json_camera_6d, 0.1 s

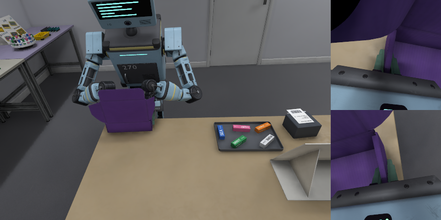R -318 79 1193, 3 99 14, -100 3 2, 9. L -78 72 1183, 5 99 13, -100 5 6, 10. Base. Camera 782, -6 -80 -60
{"right": {"position": [-0.318, 0.079, 1.193], "rotation": [-0.020, 0.142, -0.990, -0.999, 0.030, 0.024], "gripper": 0.009}, "left": {"position": [-0.078, 0.072, 1.183], "rotation": [-0.051, 0.130, -0.990, -0.997, 0.047, 0.058], "gripper": 0.010}, "base": [0.000, 0.000, 0.000]}

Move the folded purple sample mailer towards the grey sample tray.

{"right": {"position": [-0.318, 0.075, 1.163], "rotation": [-0.029, 0.143, -0.989, -0.999, 0.009, 0.031], "gripper": 0.000}, "left": {"position": [-0.079, 0.064, 1.167], "rotation": [-0.056, 0.134, -0.989, -0.997, 0.048, 0.063], "gripper": 0.000}, "base": [0.000, 0.000, 0.000]}
